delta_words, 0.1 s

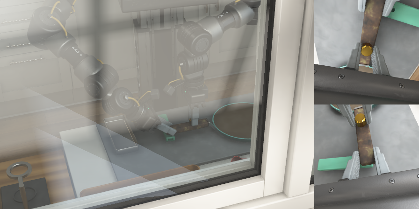R 5 944 1369, 73 64 22, 29 0 -96, 29. L 80 926 1391, 0 100 -1, -23 1 97, 23. Camera 1003, -2 53 85, 100 4 0

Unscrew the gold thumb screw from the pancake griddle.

R right 0 tipaway 0 close 28 L right 0 ccw 8 close 3
